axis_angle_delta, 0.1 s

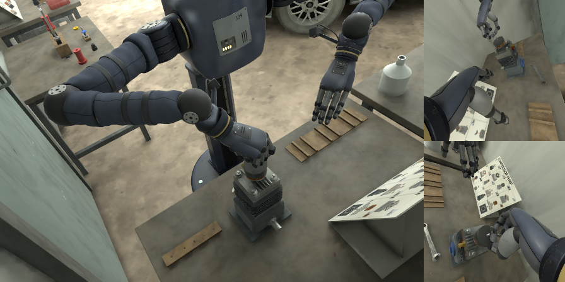R 491 -201 278, 2 3 -100, 66 75 4, 2, tips 18 34 106, 19 58 108, 7 44 65, -10 41 58, -21 41 52. L 440 75 248, 3 -19 -98, -47 87 -18, 96, tips 15 14 122, 21 -109 123, 4 -109 124, -13 -109 121, -28 -107 100. Base. Camera 896 -456 894, -63 25 -74, 52 84 -16

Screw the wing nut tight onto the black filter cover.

right position: 0.1 -0.1 -0.5; gripper: 0.0; thumb: 0.0 0.2 -0.1; index: 0.0 -0.3 -0.1; middle: 0.0 0.0 0.0; ring: 0.0 0.0 0.0; little: 0.0 0.0 0.0
left position: 0.0 0.0 0.0; thumb: 0.0 0.0 0.0; index: 0.0 0.0 0.0; ring: 0.0 0.0 0.0; little: 0.0 0.0 -0.1
base: 0.0 0.0 0.0
